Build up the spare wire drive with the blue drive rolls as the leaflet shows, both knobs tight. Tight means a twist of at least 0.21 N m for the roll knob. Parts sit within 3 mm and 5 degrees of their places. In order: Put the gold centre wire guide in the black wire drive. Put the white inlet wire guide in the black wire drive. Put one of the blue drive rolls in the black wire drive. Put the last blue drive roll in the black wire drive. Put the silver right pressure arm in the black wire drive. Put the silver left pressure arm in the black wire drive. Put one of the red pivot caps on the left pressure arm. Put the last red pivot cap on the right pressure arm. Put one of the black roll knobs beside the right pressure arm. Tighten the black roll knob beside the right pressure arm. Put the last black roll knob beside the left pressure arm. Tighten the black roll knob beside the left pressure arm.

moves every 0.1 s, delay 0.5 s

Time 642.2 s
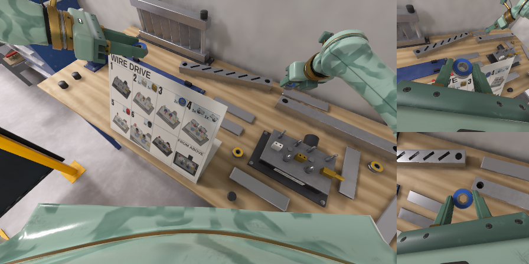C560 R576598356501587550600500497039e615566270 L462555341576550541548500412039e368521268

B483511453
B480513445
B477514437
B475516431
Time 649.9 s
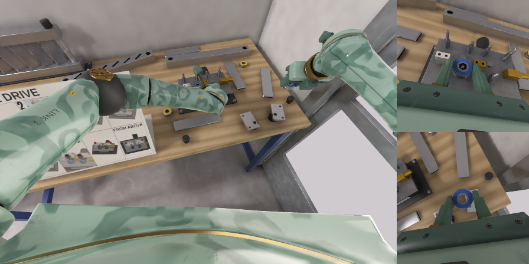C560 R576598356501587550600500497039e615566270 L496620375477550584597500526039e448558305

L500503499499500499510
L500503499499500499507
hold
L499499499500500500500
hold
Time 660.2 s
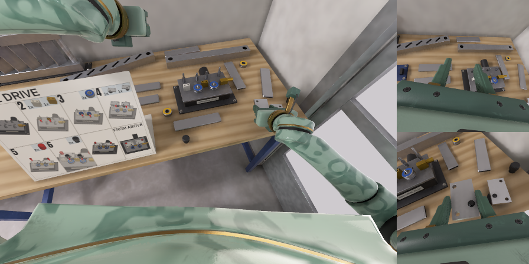C560 R558612343506558581600500493048e602594245 L456556361502557582600500498046e387518292

R514489502500520499500
R514489502501519499500
R514491501500519500500
R514492501500519500500
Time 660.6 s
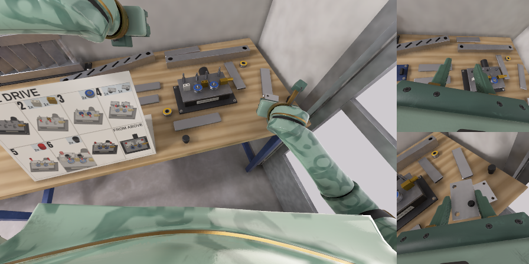C560 R565607345528558577594500465048e589601248 L456556361502557582600500498046e387518292

R514493501500520499500
R514497501500519499500
R512501500501517500500
R507501499501510500500
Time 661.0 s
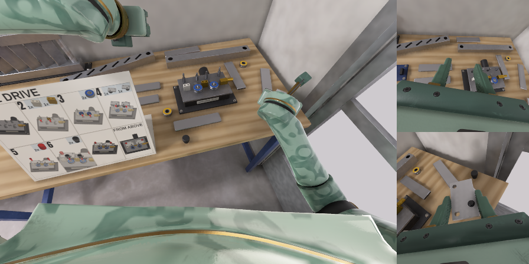C560 R571604346549558565580500440048e576604253 L456556361502557582600500498046e387518292

hold
hold
hold
R500498500 L499499500
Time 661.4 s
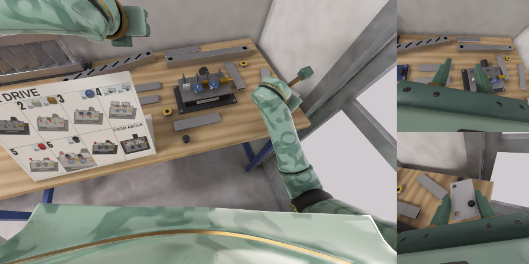C560 R577603346565558549560500420048e565603259 L456556361502557582600500498046e387518292

R500494500e495495500 L499494499e499500499
R500486499e491488498 L500485498e499497498
R499478498501501500500e490481498 L500478498e500492497
R499473498e490478499 L500474499e500489497
R500474499e491478499 L500474500e501488497
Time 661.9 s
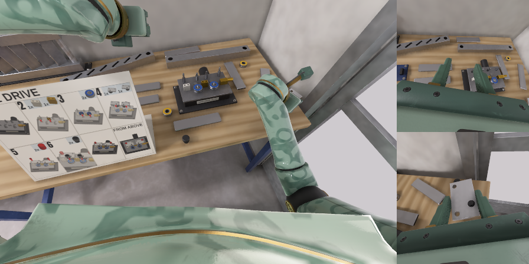C560 R578603346567558547558500418048e564603260 L456556361502557582600500498046e387518292

R500479500e494479498 L500479500e501488497
R500481500e496479498 L500482499e500488497
R500480499e495479498 L500481499e501487497
R500480499e494479498 L500481500e501489498
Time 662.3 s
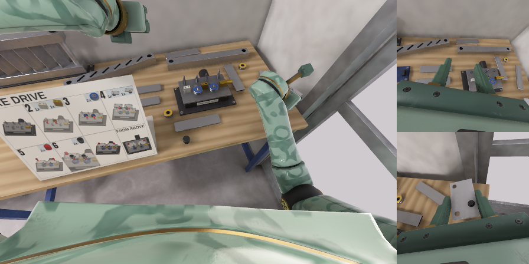C560 R578601349567557547557501418048e560603261 L456554363502557582600500498046e387522293

R499484500e495479497 L500484500e501491498
R499491500e496484496 L500492500e501497498
Re497494497 Le500502499
L500500500
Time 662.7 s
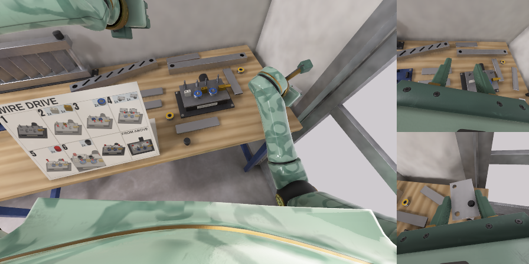C560 R578601351567557547557500418048e558602263 L456554366502557582600500498046e388525294

R500499499499500499500
hold
R500498499
B501502501
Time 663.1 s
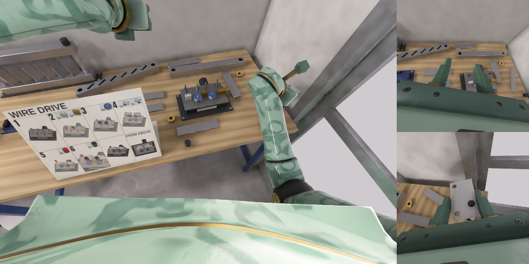C560 R578604353567557547557501418048e556603263 L456556368502557582600500498046e388530295

B505506506
B509510513
B514515519
B518521524
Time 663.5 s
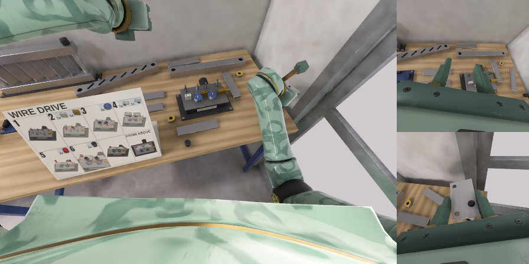C560 R578604353568557546557499418048e556602263 L456556368502557582600500498046e388530295

B521525529
B523527532
B524529534
B525529535
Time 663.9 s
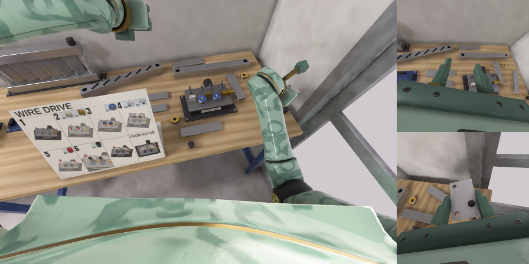C560 R578603353567557547557499418048e556602263 L456556368501557582600500498046e388530296

B525528534
B523527532
B521525529
B518521524
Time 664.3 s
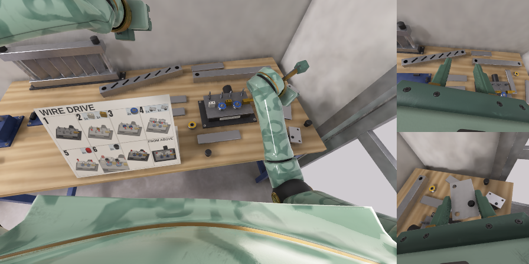C560 R578604353568557546557499418048e556602263 L456556368502557582600500498046e388530295

B514516519
B509511513
B505506507
hold
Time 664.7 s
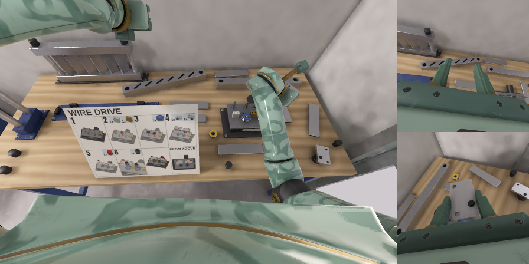C560 R578603353568557546557499418048e556602263 L456556368502557582600500498046e388530295

hold
hold
hold
R499500500500501500500
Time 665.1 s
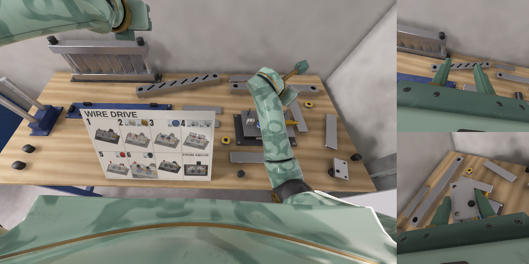C560 R578603353568557546557499418048e556602263 L456556368502557582600500498046e389530295

R500507500500507500500
R501515500500513500500
R501519501500516500500
R500520501500517500500
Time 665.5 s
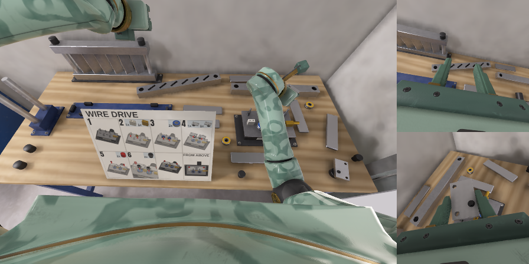C560 R578603353567557547557499418048e556602263 L456556368502557582600500498046e388530295

R500521500501516500500
R499522500501516500500
R499523500500516500500
R499523500500516500500
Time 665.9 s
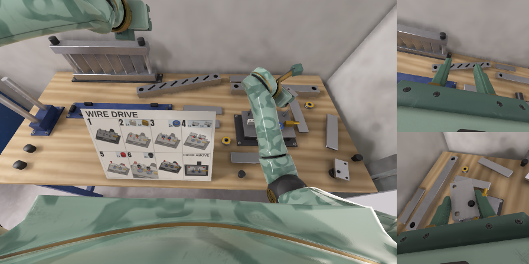C560 R578610353574558534542499409048e551600267 L456556368502557582600500498046e388530295

R499524500500516500500
R498522500500514500500
R499513500500508500500
hold
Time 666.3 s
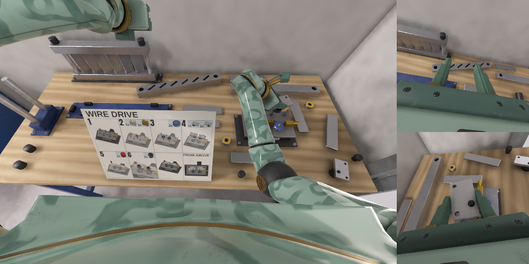C560 R579620354581557515518500402048e544595274 L456556368502557582600500498046e388530295

hold
hold
R505500499
R510501500
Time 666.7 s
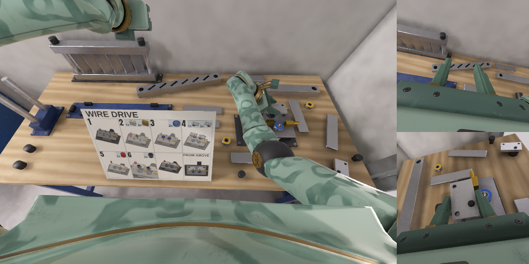C560 R578629354582557499498500400048e542587283 L456556368502557582600500498046e388530295

R512501500500501500500
R512501500
R511501500
R511501500501500500500
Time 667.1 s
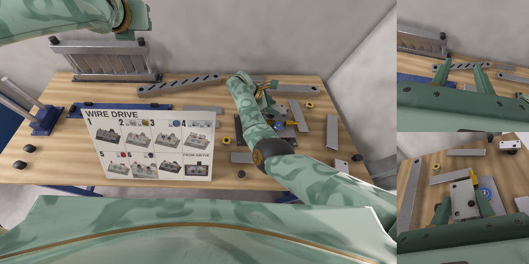C560 R579629354582557499498500400048e543587283 L456556368502557582600500498046e388530295

R511501500
R511502500500501500500
R507503500
R502504500
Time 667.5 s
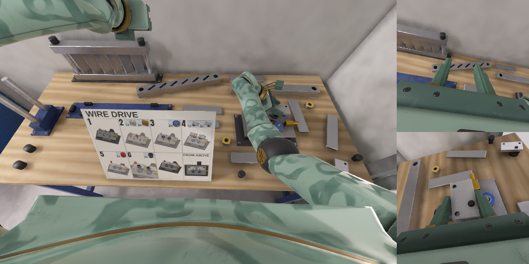C560 R584630354582557498497500400048e546587284 L456556368502557582600500498046e388530295

R499505499
R499506499
R500504499
hold
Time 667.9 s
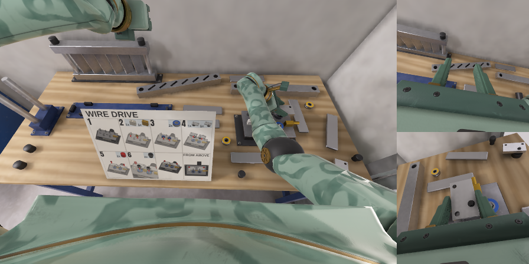C560 R589632355582557497496500400048e548587285 L456556368502557582600500498046e388530295

hold
hold
hold
hold
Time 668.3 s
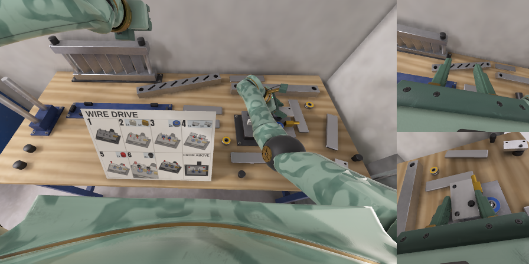C560 R589634355582557497497500400048e549587285 L456556368502557582600500498046e388530295

R499500500
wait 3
R500503500
R500507499
R500510500
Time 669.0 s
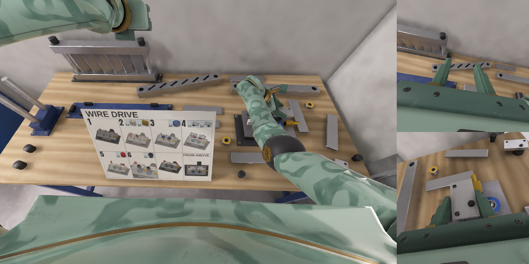C560 R589635355582557497497500400048e549586286 L456556368502557582600500498046e388530295

R500510500
R499506500
hold
hold
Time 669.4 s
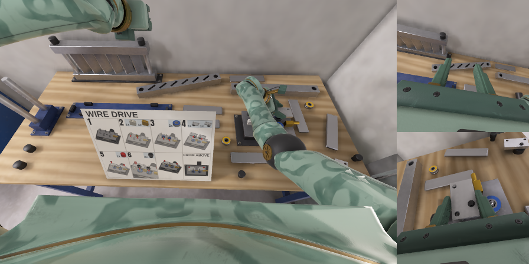C560 R589636355582557497497500400048e549586286 L456556368502557582600500498046e388530295

hold
R500503499500500500515
hold
hold
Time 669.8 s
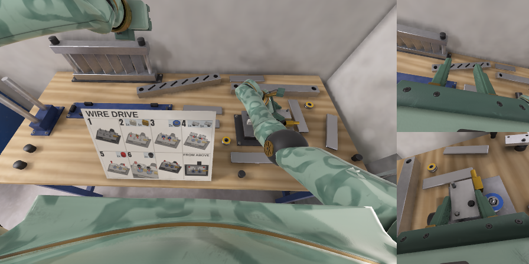C560 R589639355582557498496501400048e550584288 L456556368502557582600500498046e388530296

hold
hold
hold
hold
R500482501
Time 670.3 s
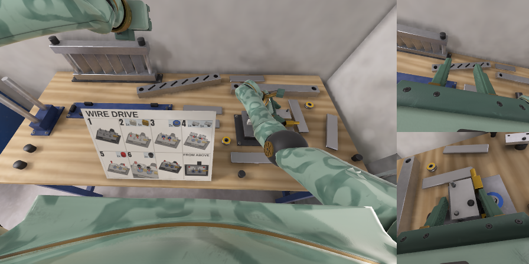C560 R589640355582557498496501400063e550585288 L456556368502557582600500498046e388530295

R502467498
R514472483500502500500
R528485467499505500500
R536496460499507500500
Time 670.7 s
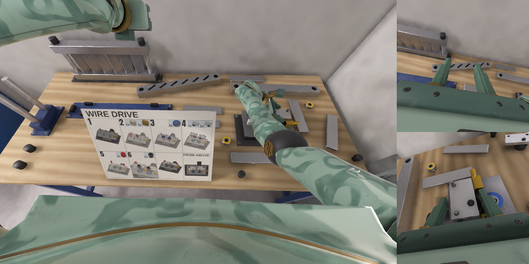C560 R589640355582557497496501400063e550584288 L456556368502557582600500498046e388530295

R538502458500507499538
R537506458500507499500
R537507457499507499500
R537508457499507499500
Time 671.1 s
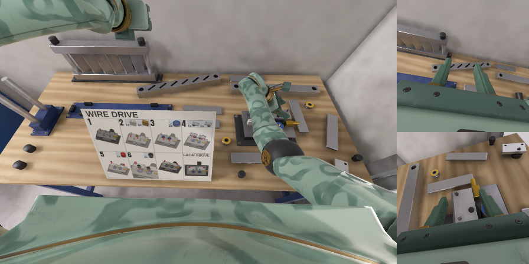C560 R593629350581558496495501400063e550593278 L456556368502557582600500498046e388530295

R535510458500507500500
R535512459500507500500
R535513460499507499500
R534515461499507499500
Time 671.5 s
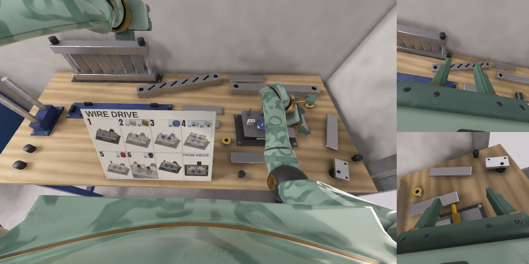C560 R608631333581558488485501401101e556601265 L456556368502557582600500498046e388530295

R532518462500506500500e520504478
R526521468500505500500
R519521476500504500500
R510513488
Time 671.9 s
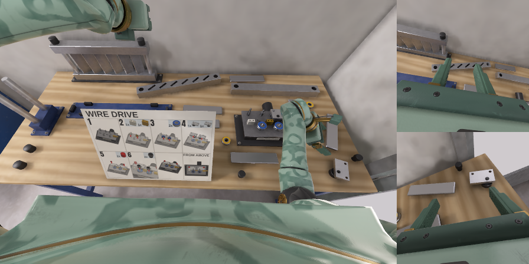C560 R624635315579558480475501403101e563606254 L456556368502557582600500498046e388530295

hold
hold
hold
R505507498
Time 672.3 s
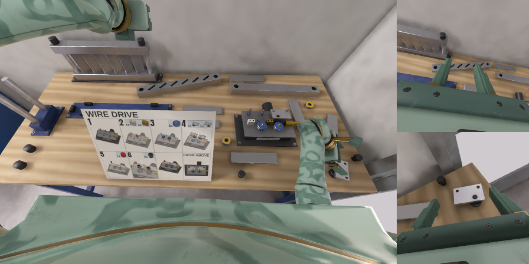C560 R637644300577557473467500406101e570607246 L456556368502557582600500498046e388530295

R510515498500501500500
R510517498
R506514499
R502513499
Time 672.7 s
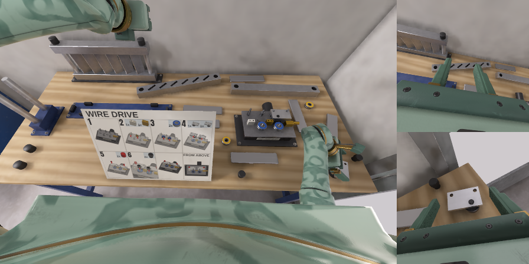C560 R639646298577557472466500406101e570607246 L456556368502557582600500498046e388530295

R501511499
R501506500
R500502500
hold
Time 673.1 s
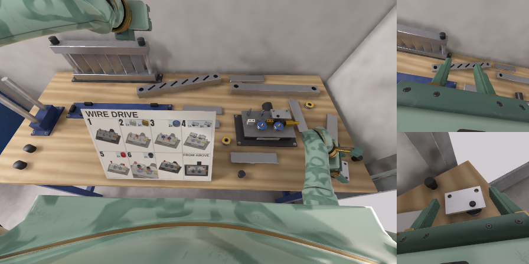C560 R642653297577557471465500406101e573606247 L456556368502557582600500498046e388530295

R500500499500500500460
R500499499500500500460
R500499499500500500460
R500499500500500500490
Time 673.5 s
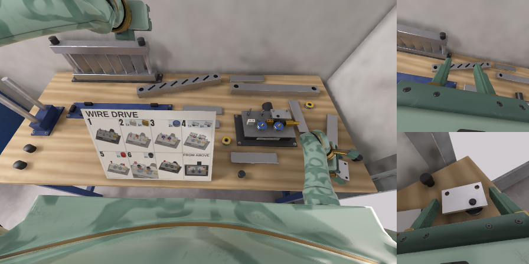C560 R643656297577557472465500406101e574606248 L456556368502557582600500498046e388530295

R500499500500500500490
R500499500500500500490
hold
hold
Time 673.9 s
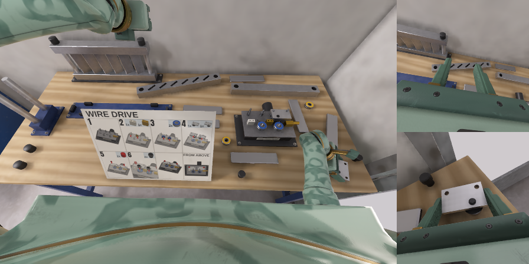C560 R643656297577557472465500406081e574606248 L456556368502557582600500498046e388530295

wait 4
R500499500
hold
hold
R500488500
R498477501500499500500
R491469507500494500500
R484466514500488500500
R479471518500484500500
R477479520500482499500
R476484521500482499500
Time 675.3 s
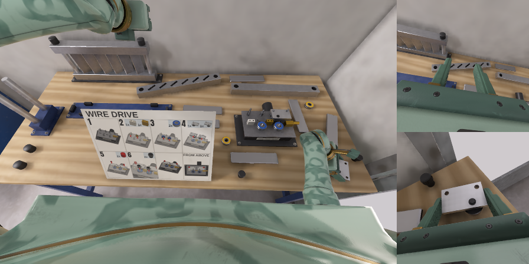C560 R643653297577558472465500406081e573606246 L456556368502557582600500498046e388530295

R476487521500482500500
R476489521500482500500
R476491520500482500500
R475492520500482500500
